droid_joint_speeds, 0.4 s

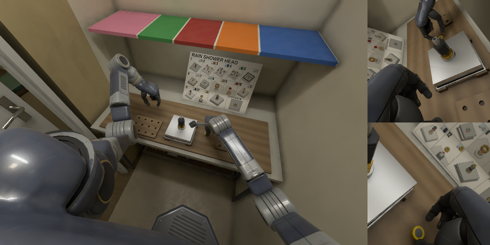R joints -8 37 -43 68 6 -64 31, 548 81 51, 0 0 -100, 94 34 0, 18, tips 15 23 123, 15 70 124, 6 44 74, -10 40 65, -21 39 59. L joints 34 54 -1 52 39 -112 -93, 528 385 155, 0 0 -100, -31 95 0, 20, tips 15 -22 124, 15 -72 125, 6 -43 74, -10 -40 66, -21 -39 60. Torso joints 656. Camera 103 31 689, 56 23 -80, 39 -92 0

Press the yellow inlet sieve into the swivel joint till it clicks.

[0.00, -0.03, 0.00, -0.06, -0.02, 0.08, 0.01, 0.77, 0.001, -0.011, 0.003, 0.001, 0.011, 0.003, 0.000, 0.000, 0.000, 0.000, 0.000, 0.002, 0.000, 0.000, 0.000, 0.00, 0.00, 0.00, 0.00, 0.00, 0.00, 0.00, 0.80, 0.000, 0.000, 0.000, 0.000, 0.000, 0.000, 0.000, 0.000, 0.000, 0.000, 0.000, 0.000, 0.000, 0.000, 0.000, 0.000]
